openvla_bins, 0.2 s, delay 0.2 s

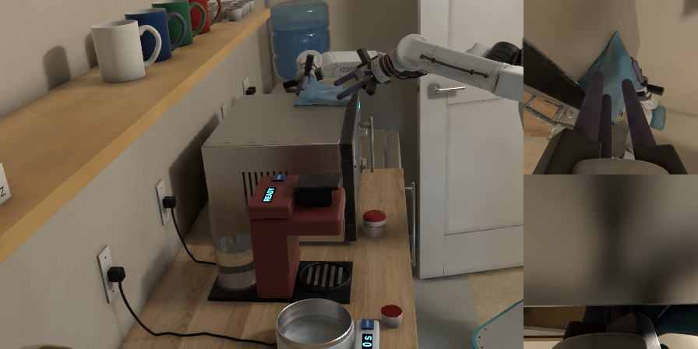R 125 -256 1843, -17 49 -86, 77 60 19, 8. L 233 -244 1744, -69 32 64, -48 -87 -9, 33. Camera 793, -10 -92 -38

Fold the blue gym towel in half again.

128 129 129 128 128 128 9 122 126 140 128 122 127 72
